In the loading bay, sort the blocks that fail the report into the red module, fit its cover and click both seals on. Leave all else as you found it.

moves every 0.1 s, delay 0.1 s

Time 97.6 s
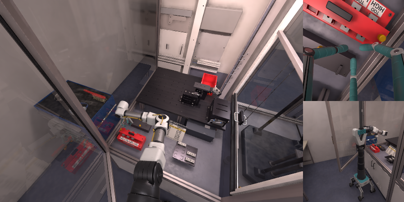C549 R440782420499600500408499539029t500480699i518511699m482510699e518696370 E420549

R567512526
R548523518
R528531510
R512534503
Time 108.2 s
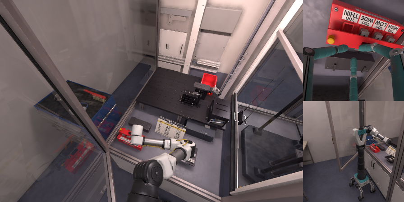C549 R460777389486592537422466553026t500480699i517510699m483510699e556716330 E420549

R481488493516507510500e498518478
R482487492515508510500
R483486491515509510500
R484485490514511511500
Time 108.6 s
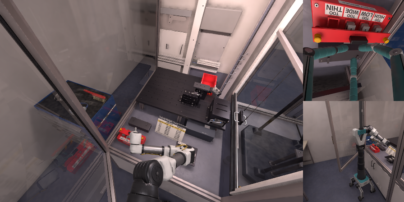C549 R454774388481583552430451552026t500480699i517510699m483510699e555721325 E420549

R486483489514513511500
R488482489513514511500
R489482488512515510500
R491483488510515509500
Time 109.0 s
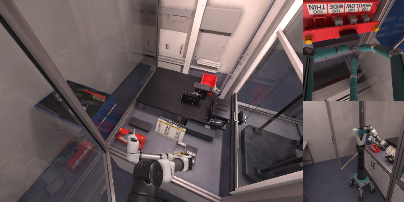C549 R450768386480572567445435553026t500480699i517510699m483510699e551730316 E420549

R494485489508515507500
R496488491505512505500
R498491494504509504500
R499494496502505502500
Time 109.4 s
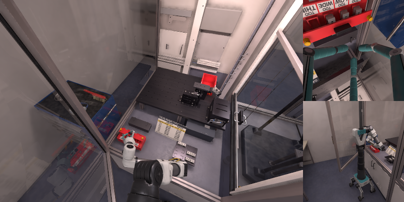C549 R449762384486564576459427554026t500480699i517510699m483510699e543739308 E420549

hold
hold
hold
hold
B498503499
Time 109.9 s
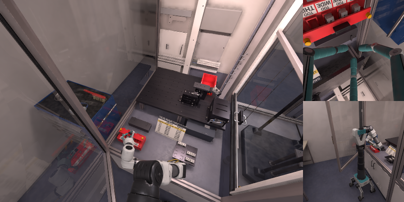C549 R449762384487563577461426555026t500480699i517510699m483510699e542740307 E420549

B492509498
B485517496
B479524493
B474531491
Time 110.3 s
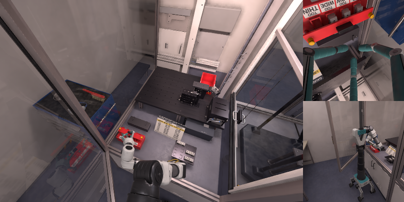C549 R449762381487563576461426555026t500480699i517510699m483510699e543740301 E420549

B468537490
B463542489
B460546487
B457550486
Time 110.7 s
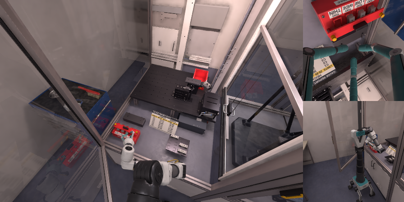C549 R449762381487563576461426555026t500480699i517510699m483510699e542740304 E420549

B454553485
B453555485
B453555485
B452555485
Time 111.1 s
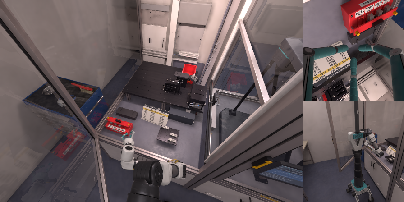C549 R448761382487563577461426555026t500480699i517510699m483510699e541740305 E420549

B453554485
R500500500 B455552486
B458549487
B461545488
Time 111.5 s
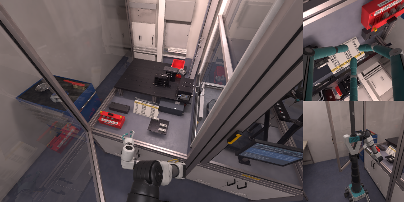C549 R448761383487563577461426555026t500480699i517510699m483510699e541740307 E420549

B466540489
B471535490
B476528492
B481521494
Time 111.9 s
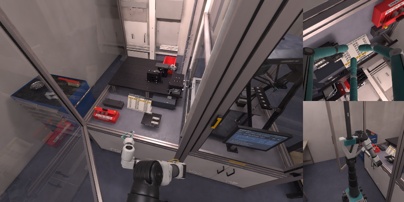C549 R448761385487563577461426555026t500480699i517510699m483510699e542740308 E420549

B487514496
B494508498
B498505499
B497508499
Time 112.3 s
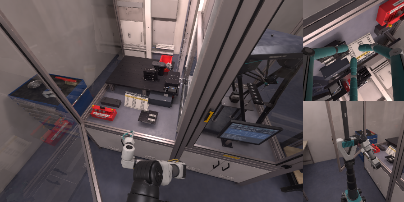C549 R449762385487563577461426555026t500480699i517510699m483510699e542740309 E420549

B494515498
B492524497
B489532495
B486539494
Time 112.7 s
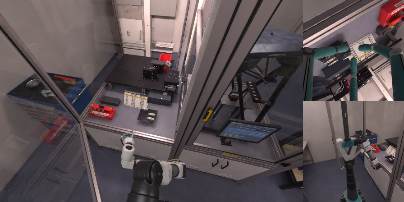C549 R448762382487563576461426555026t500480699i517510699m483510699e541740303 E420549

B483545493
B482550493
B480555492
B478559491
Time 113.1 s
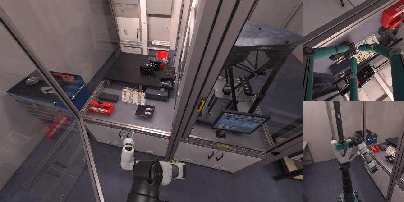C549 R448761381487563577461426555026t500480699i517510699m483510699e542740301 E420549

B476564490
B476567490
B475569490
B475570490
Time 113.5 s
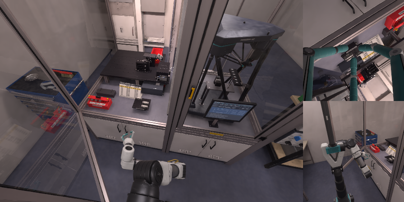C549 R448762382487563577461426555026t500480699i517510699m483510699e542740301 E420549

B474571490
B475571490
B475569490
B476567490
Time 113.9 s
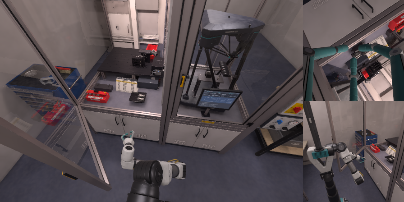C549 R448761383487563577461426555026t500480699i517510699m483510699e542740302 E420549

B477564490
B478560491
B480555492
B482550493
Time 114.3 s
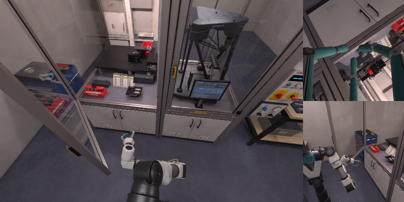C549 R449761384487563577461426555026t500480699i517510699m483510699e542740308 E420549

B484544493
B486537494
B489530495
B492523497
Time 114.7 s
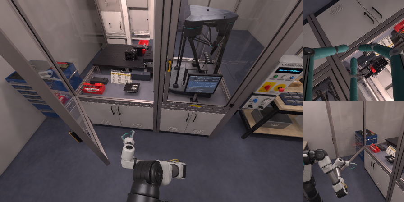C549 R449761385487563577461426555026t500480699i517510699m483510699e542740309 E420549

B494516498
B497508499
hold
hold
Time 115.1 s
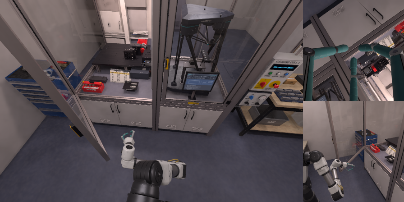C549 R449761386487563577461426555026t500480699i517510699m483510699e542740310 E420549

hold
hold
hold
R498496496503499499500m500499500
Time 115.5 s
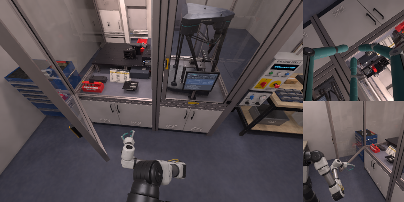C549 R449762384487563576461426555026t500480699i517510699m483510699e542740307 E420549

R496494495505497497500t500504500i496498500m504497500
R494491493509495494500
R492487490513494491500t500504500i496498500m504498500
R490484485517493489500t500504500i496498500m504498500
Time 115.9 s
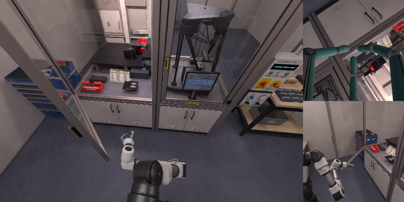C549 R448760383487560579458425550020t500483699i514508699m486508699e542740307 E420549

R487481480520493487500t500504500i497498500m504498500e495500511
R486480475522493486500t500504500i496498500m504498500e492501511
R485480472523494486500t500504500i497498500m503498500
R485479468524495485500t500504499i495497498m505497498
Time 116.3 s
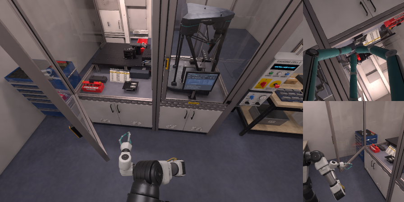C549 R444754378488545589444423531009t500488699i509506699m491505699e541740310 E420549

R484479465524496485500t500514495i482489492m518489492
R483479461525497484500t500502499i498498499m503499499
R482478457526498484500t500509497i488493495m512494495e478516482
R481477453527499483500t500498502i502502502m498502502e476518474
